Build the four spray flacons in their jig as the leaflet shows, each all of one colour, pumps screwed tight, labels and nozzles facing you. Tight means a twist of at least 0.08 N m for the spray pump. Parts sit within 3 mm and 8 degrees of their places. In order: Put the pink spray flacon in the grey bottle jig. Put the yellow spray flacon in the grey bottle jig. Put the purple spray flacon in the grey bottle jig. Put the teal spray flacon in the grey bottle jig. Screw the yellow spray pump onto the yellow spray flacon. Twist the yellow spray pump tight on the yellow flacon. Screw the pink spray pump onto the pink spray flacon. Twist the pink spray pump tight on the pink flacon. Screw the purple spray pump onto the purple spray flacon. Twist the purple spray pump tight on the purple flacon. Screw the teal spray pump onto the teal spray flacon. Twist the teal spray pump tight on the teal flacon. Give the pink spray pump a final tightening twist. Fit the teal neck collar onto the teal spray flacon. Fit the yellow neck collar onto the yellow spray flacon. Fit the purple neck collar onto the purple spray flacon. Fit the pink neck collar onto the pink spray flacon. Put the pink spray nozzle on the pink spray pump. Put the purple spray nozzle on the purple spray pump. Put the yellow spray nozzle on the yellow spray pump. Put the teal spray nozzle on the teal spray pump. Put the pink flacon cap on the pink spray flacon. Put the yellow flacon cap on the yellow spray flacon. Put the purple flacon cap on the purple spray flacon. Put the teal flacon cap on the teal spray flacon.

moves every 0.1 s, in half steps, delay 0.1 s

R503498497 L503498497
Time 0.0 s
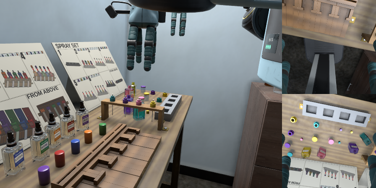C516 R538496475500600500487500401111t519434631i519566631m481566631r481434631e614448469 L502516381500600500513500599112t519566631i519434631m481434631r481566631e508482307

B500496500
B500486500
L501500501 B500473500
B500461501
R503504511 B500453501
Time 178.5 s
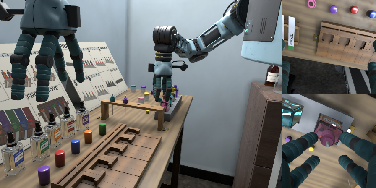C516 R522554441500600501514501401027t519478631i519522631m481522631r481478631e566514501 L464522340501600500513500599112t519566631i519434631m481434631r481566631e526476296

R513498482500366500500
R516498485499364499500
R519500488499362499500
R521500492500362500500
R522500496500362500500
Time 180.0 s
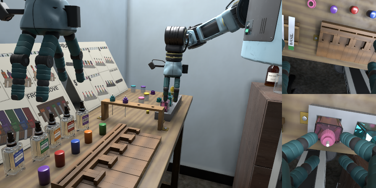C516 R531554442500600500507500600027t519478631i519522631m481522631r481478631e566500509 L464522340501600500513500599112t519566631i519434631m481434631r481566631e526476296

R495500520500362500500
R491500519500362500500
R485500516500362500500
R482500513500362500500e493478505
R481498509500362500500
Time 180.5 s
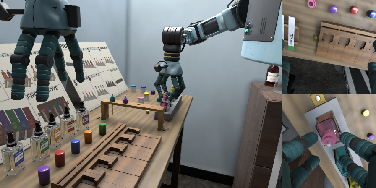C516 R529554446500600500421500561027t519478631i519522631m481522631r481478631e567496512 L464522340501600500513500599112t519566631i519434631m481434631r481566631e526476296

R482498505500362500500
R482498502500362500500
R483498498500364500500
R486498495500382500500
R488498495500408500500
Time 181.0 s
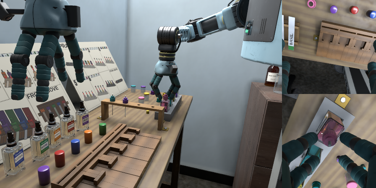C516 R525554447501600500405501469027t519478631i519522631m481522631r481478631e565493512 L464521340501600500513500599112t519566631i519434631m481434631r481566631e526476296

R493498496500444500500
R497500497500472500500
hold
hold
hold
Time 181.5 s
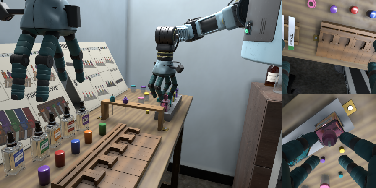C516 R524554446501600500420501440027t519478631i519522631m481522631r481478631e563492511 L464522340501600500513500599112t519566631i519434631m481434631r481566631e526476296

hold
R503498500t500505500i500495500m500495500r500505500
hold
Rt500505500i500495500m500495500
Rt500505500i500495500m500495500r500505500
Rt500505500i500495500m500495500r500504500
Rt500501500i500500499m500495500r500504500
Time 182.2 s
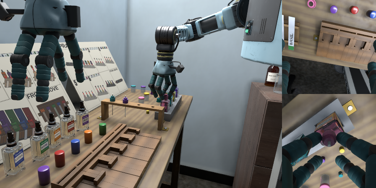C516 R524554446501600500420501440017t519484631i519517631m481516631r481483631e563492511 L464522340501600500513500599112t519566631i519434631m481434631r481566631e526476296

Ri500500499m500495500r500505500
Rm500495500
Rm500495500r500504500
Rm500495500r500505500
Ri500500501m500495500
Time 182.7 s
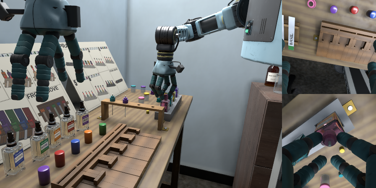C516 R524554446501600500420501440017t519484631i519518631m481509631r481489631e563492511 L464522340501600500513500599112t519566631i519434631m481434631r481566631e526476296

Rr500505500
Rt500504499i500496499m500497499r500503499
Rt500508497i500488496m500490495r500510495
R501500501500502500500t500513495i500482492m500483490r500516491
R503500503500516500500t500513494i500481491m500482489r500517490
R507500504500534500500i500480492m500482490r500518491
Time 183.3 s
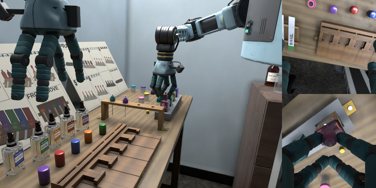C516 R524554446501600500420501440013t519486631i519516631m481505631r481494630e563492511 L464522340501600500513500599112t519566631i519434631m481434631r481566631e526476296

R512498505500558500500i500481492
R514498505500578500500t500512495r500517491
R516498504500590500500
R517500502500596500500
R517500499500598500500
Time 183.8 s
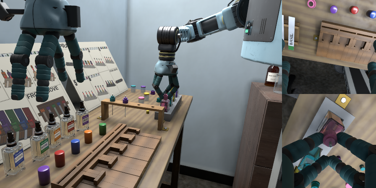C516 R526554447501600500401501483013t519487630i519516631m481505630r481494630e565493512 L464522340501600500513500599112t519566631i519434631m481434631r481566631e526476296

R517500499500598500500
R515498498500598500500
R515498495500598500500
R515500492500600500500
R515500489500600500500
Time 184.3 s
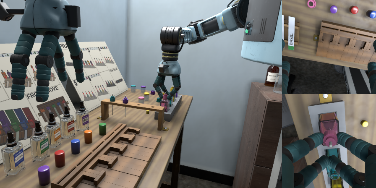C516 R529554446501600500414501550013t519487630i519516631m481505630r481494630e567495512 L464522340501600500513500599112t519566631i519434631m481434631r481566631e526476296

R514500488500600500500e497506494
R512500487500598500500
R508500486500598500500
R506498484500598500500
R504498484500598500500
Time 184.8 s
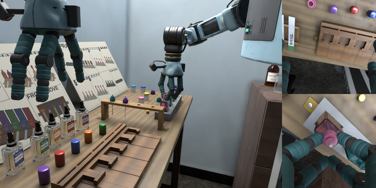C516 R531555444500600499467501594013t519487630i519516631m481505630r481494630e567497511 L464522340501600500513500599112t519566631i519434631m481434631r481566631e526476296

R504498484500598500500
R501498484501598501500
R499498486501600501500
R497500486500600500500
R494500486500600500500
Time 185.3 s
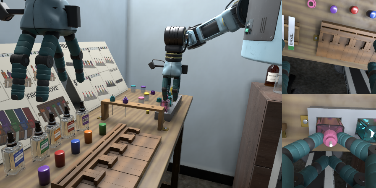C516 R530554440500600500536501593013t519487630i519516631m481505630r481494630e565501509 L464522340501600500513500599112t519566631i519434631m481434631r481566631e526476296

R492500488500598500500
R491500489500598500500
R490500490500598500500
R488500492500596500500
R488500495501584501500
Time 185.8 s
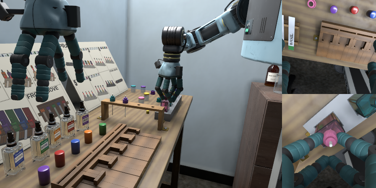C516 R528555438500600499588500548013t519487630i519516631m481505630r481494630e564505506 L464522340501600500513500599112t519566631i519434631m481434631r481566631e526476296

R493500496501566501500
R496500499500540500500
R500500500500520500500
hold
hold
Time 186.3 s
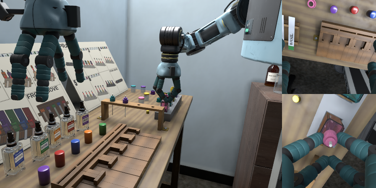C516 R527555437500600500599500513013t519487630i519516631m481505630r481494630e563507504 L464522340501600500513500599112t519566631i519434631m481434631r481566631e526476296

hold
R500500500500516500500
R497500500500528500500
R497500500500528500500
hold
hold
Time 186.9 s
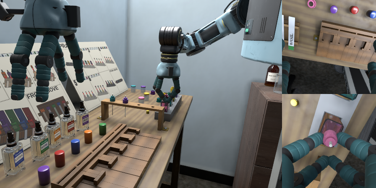C516 R526555437500600500600500502013t519487630i519516631m481505630r481494630e563508504 L464522340501600500513500599112t519566631i519434631m481434631r481566631e526476296

hold
hold
R500498500500516500500
R497498500500528500500
R497500500500528500500
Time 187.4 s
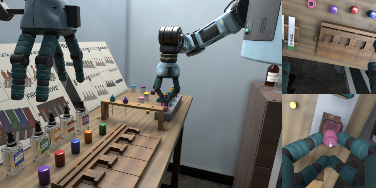C516 R526555437500600500600500495013t519487630i519516631m481505630r481494630e563508504 L464522340501600500513500599112t519566631i519434631m481434631r481566631e526476296

hold
hold
hold
hold
R500498500499516501500
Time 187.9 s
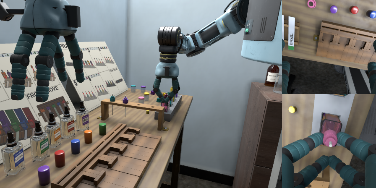C516 R525555437500600500599500485013t519487630i519516631m481505630r481494630e563509503 L464522340501600500513500599112t519566631i519434631m481434631r481566631e526476296

R499498501499528501500
R499500501500528500500
hold
hold
hold
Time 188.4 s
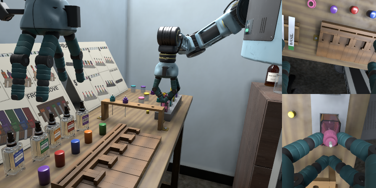C516 R525555437500600500596500472013t519487630i519516631m481505630r481494630e563509503 L464522340501600500513500599112t519566631i519434631m481434631r481566631e526476296

hold
R499498501500516500500
R497498503500528500500
R497498503500528500500
hold
hold
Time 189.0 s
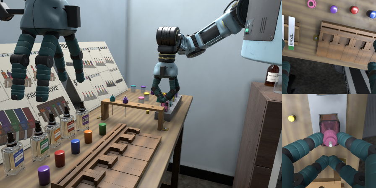C516 R524555438500600500592500461013t519487630i519516631m481505630r481494630e564510503 L464522340501600500513500599112t519566631i519434631m481434631r481566631e526476296

hold
hold
R500498503501516501500t500511496i500480491
R499498504501528501500
R499500504500528500500
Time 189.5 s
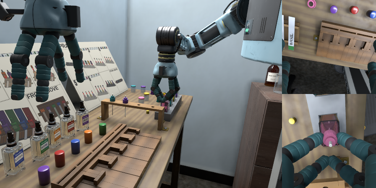C516 R524555438500600500589500455013t519487630i519516631m481505630r481494630e564510503 L464522340501600500513500599112t519566631i519434631m481434631r481566631e526476296

hold
hold
hold
hold
Rt500519491i500471484m500473482r500526483
Rt500525486i500463476m500466473r500534474
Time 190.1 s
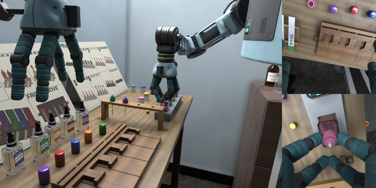C516 R524555438500600500585500447013t519487631i519516631m481505630r481494630e564510502 L464522340501600500513500599112t519566631i519434631m481434631r481566631e526476296

hold
R503498500i500463476m500466473r500534474
hold
hold
hold
R499498501501516501500e496496502
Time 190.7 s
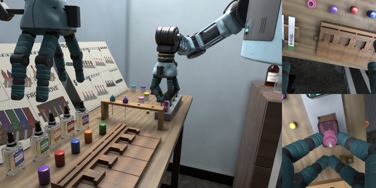C516 R524555438500600500585500447011t518488630i519515630m481504630r481495630e564510502 L464522340501600500513500599112t519566631i519434631m481434631r481566631e526476296

R497498503501530501500
R497498503500528500500
R500498503500518500500
hold
hold
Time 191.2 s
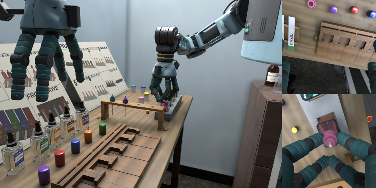C516 R523555439500600500577500436012t518488630i519516630m481504630r481495630e564510503 L464522340501600500513500599112t519566631i519434631m481434631r481566631e526476296

R503498500
hold
R503498500500508500500
R500498503500524500500
R500498503500530500500
hold
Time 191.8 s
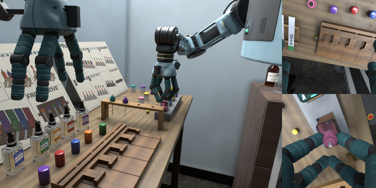C516 R523555439500600501572500430012t518488630i519516630m481504630r481495630e564510503 L464522340501600500513500599112t519566631i519434631m481434631r481566631e526476296

hold
Rt501521489i499465478m500468476r500531477
Rt500516493i499473485m500475484r500524484
Rt500511496i499479490m500482489r500518490
R501500501500504500500t500515494i499473487m500476485r500524486
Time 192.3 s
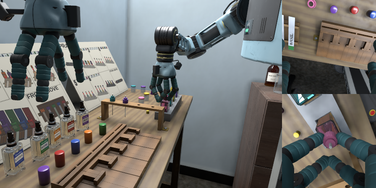C516 R523555439500600501567500425012t519487630i519516630m481504630r481494630e564511502 L464522340501600500513500599112t519566631i519434631m481434631r481566631e526476296

R500500503500516500500i499475488m500477486r500522487
R499500504500528500500t500511496i499481492m500483491r500517491
R499500504500526500500i499481492
Ri499481492
Ri499481492
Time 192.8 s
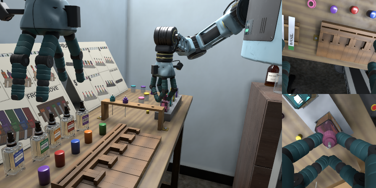C516 R522555440500600501557500418013t518486631i519516631m481505630r481494630e565511502 L464522340501600500513500599112t519566631i519434631m481434631r481566631e526476296

Ri499481492
R501498501499502501500t501512495i499481491m500482490
Rt501513495i499480491m500481489r500518490
Ri499479490r500519489
Rt500514494i499478490m500480488r500520489
